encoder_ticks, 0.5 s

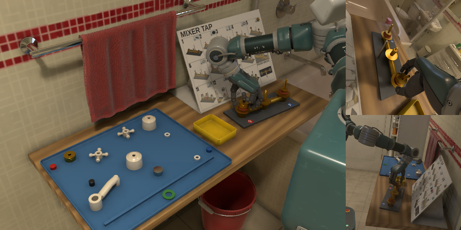R joints 99 67 -116 88 -91 109 -7, 419 -454 64, 0 0 -100, -89 -45 0, 44, tips 15 17 125, 24 75 125, 6 76 125, -10 40 66, -21 39 59. Torso joints 633. Base. Camera 49 486 698, 48 -67 -57, -81 -58 1
3174,2812,726,3047,1017,3287,1966,44,15,17,125,24,75,125,6,76,125,-10,40,66,-21,39,59,633,0,0,2048

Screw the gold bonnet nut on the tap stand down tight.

3212,2890,700,3245,765,3224,1647,44,15,17,125,24,76,125,6,76,125,-10,40,65,-21,39,60,632,0,0,2048
